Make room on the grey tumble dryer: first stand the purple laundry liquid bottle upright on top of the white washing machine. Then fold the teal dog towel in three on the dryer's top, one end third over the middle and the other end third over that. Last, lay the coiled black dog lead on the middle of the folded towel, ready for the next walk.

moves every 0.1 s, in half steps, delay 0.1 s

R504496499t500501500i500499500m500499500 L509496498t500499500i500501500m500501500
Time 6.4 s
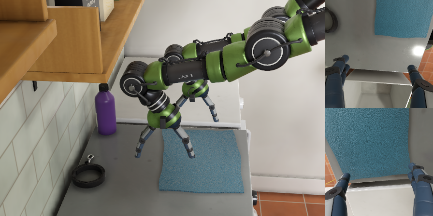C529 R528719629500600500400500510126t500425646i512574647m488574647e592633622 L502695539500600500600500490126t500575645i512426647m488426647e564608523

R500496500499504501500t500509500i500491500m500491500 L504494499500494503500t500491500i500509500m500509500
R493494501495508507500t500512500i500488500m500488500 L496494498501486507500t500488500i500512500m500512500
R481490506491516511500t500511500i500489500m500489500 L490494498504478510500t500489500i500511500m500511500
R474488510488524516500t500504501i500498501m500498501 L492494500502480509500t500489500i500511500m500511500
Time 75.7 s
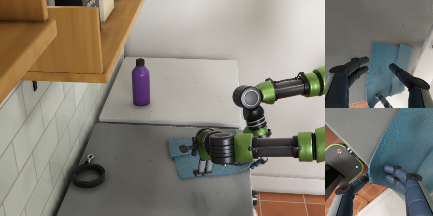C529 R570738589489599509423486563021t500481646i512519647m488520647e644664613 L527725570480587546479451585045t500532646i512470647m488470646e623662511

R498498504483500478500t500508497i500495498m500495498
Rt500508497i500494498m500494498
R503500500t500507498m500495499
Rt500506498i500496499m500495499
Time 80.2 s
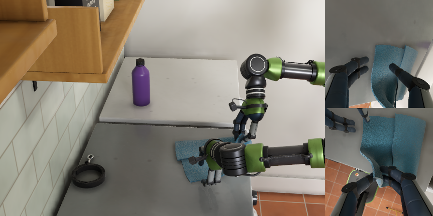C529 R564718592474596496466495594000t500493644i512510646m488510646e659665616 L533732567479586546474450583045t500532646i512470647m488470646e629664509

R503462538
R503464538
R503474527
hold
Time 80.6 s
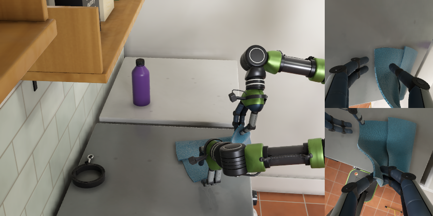C529 R564712598474596495466495594000t500493644i512510646m488510646e659665615 L533732567479586546474450583045t500532646i512470647m488470646e629664509

hold
hold
hold
hold
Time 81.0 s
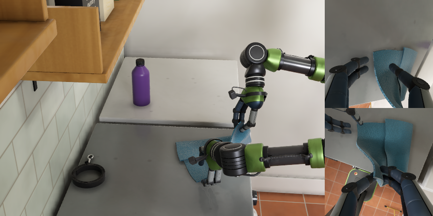C529 R564711599474596496466495594000t500493644i512510646m488510646e659665615 L533732567479586546474450583045t500532646i512470647m488470646e629664509

L525502507500492500500
L548506513500486500500
L564510520501482499500
L564508523500484500500
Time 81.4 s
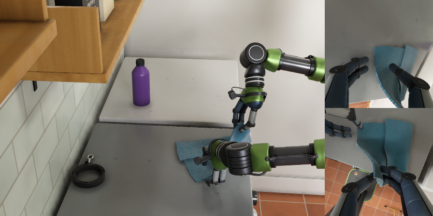C529 R564711599474596496466495594000t500493644i512510646m488510646e659665615 L539733569477587544469450581045t500532646i512470647m488470646e636665508

L551506529500488500500
L537504537
L518502540
L504500543
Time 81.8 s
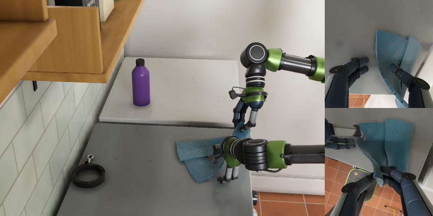C529 R564711599474596496466495594000t500493644i512510646m488510646e659665615 L546734574474587543465450579045t500532646i512470647m488470646e642665507

L494500541
L488498538
L482498528
L472498517
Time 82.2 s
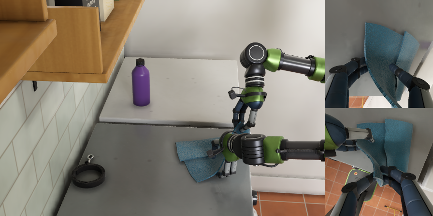C529 R564711599474596496466495594000t500493644i512510646m488510646e659665615 L544734581475587543465450579045t500532646i512470647m488470646e638665509

L467498508
L464498503
L463498501
L466498501
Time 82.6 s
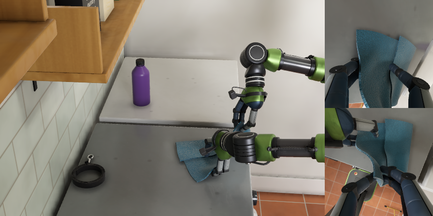C529 R564711599474596496466495594000t500493644i512510646m488510646e659665615 L538734582475587543465450579045t500532646i512470647m488470646e632664512

L477498502
hold
hold
hold
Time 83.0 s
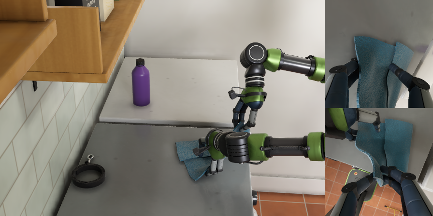C529 R564711599474596496466495594000t500493644i512510646m488510646e659665615 L534734582475587543465450579045t500532646i512470647m488470646e629663513

hold
hold
L502500496t500497500i500503500m500502500
L502502496i500502500
L500502494t500493498i500505499m500505499
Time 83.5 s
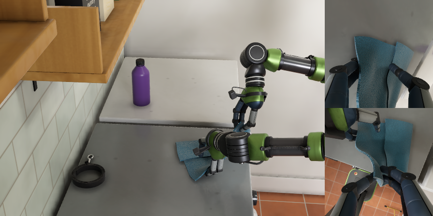C529 R564711599474596496466495594000t500493644i512510646m488510646e659665615 L534734582474587543465450579042t500530646i512471647m488471646e629664513

L500502494t500495500i500505500m500505500
L500502494t500495500i500505500
L502502493t500497501i500504500m500504501
L502502493t500496500i500505500m500504500
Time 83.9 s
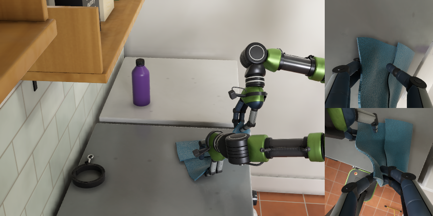C529 R564711599474596496466495594000t500493644i512510646m488510646e659665615 L534735581475587543465450579031t500524645i512476647m488475646e629663513

L502502493t500496500i500505500m500505500
L500502494t500495500i500505500m500505500
L500502494t500496500i500505500m500505500
L500502494t500496500i500505500m500505500
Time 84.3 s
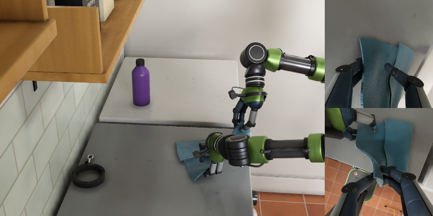C529 R564711599474596496466495594000t500493644i512510646m488510646e659665615 L534736580474587543465450579021t500519645i512481647m488481647e629663513

L500502494t500495500i500505500m500505500
L500504494i500505500m500505500
L500502494t500496500i500505500m500505500
L500502494t500495500i500505500m500505500
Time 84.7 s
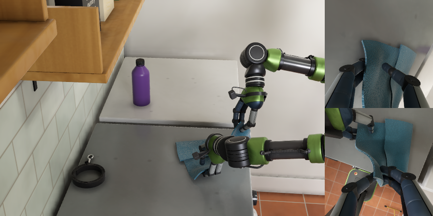C529 R564711599474596496466495594000t500493644i512510646m488510646e659665615 L534737579475587543465450579011t500514645i512487647m488486647e629663512

L500502494i500505500m500505500
L502502493t500495500i500505500m500505500
L502502493t500495500i500505500m500505500
Lt500495500i500505500m500506500
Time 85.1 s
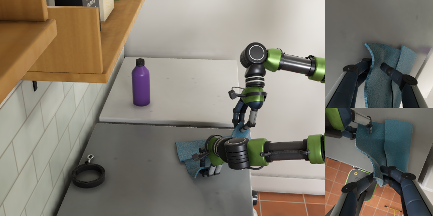C529 R564711599474596496466495594000t500493644i512510646m488510646e659665615 L534737578474587543465450579002t500510646i512492647m488490647e629663512

Lt500494500i500506500m500506500
L501500499t500498499i500506499m500508499
Lt500496499i500505499m500507498
Lt500490496i500507497m500509496
Lt500485493i500510495m500512494
Lt500482492i500513494m500514493
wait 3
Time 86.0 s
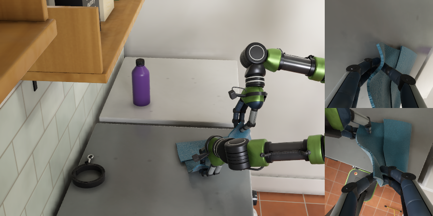C529 R564711599474596496466495594000t500494644i512510646m488510646e659665615 L534737578474587543465450579000t500510647i512495648m488492648e629663512

R501500499 L500498500
R499506490503506503500 L493490501497504503500
R496512484503514506500 L484482504494510503500
R494518476504520510500 L476474506491514505500
R494520473504524513500 L471472507491514505500
R493522471505526514500m500492497 L471472507491514505500
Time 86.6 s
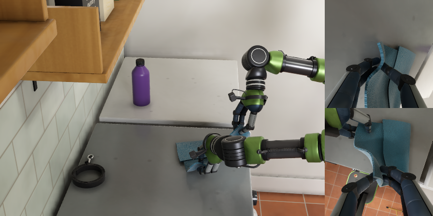C529 R563714596470596500474492596000t500494644i512510646m488510646e662665616 L531734579475588541470452583000t500510647i512494648m488493648e625663513

R493522469504526513500 L471472507490514504500
R493522469504526513500 L471474507488516505500
R491522470504526513500 L470476509488516505500
R491522470505526514500 L469480507488516505500
